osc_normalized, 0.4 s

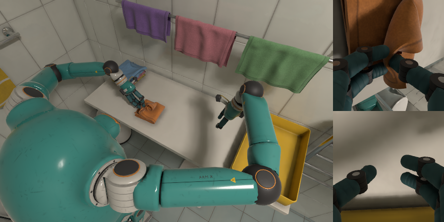R 493 -318 978, -1 26 -97, 100 5 0, 28, tips 0 -23 146, 12 22 147, -12 22 147. L 405 69 913, 5 -65 -76, 10 -75 65, 0, tips 0 9 144, 12 -7 145, -12 -7 145. Base. Camera -14 -412 1667, 48 37 -79, 58 -81 -2

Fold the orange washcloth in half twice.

[0.000, 0.000, 0.000, 0.000, 0.000, 0.000, 0.56, 0.000, 0.000, 0.000, 0.000, 0.000, 0.000, 0.000, 0.000, 0.000, -0.005, 0.011, -0.022, -0.007, 0.005, -0.001, 0.99, 0.000, 0.000, 0.000, 0.000, 0.000, 0.000, 0.000, 0.000, 0.000, 0.000, 0.000, 0.000]
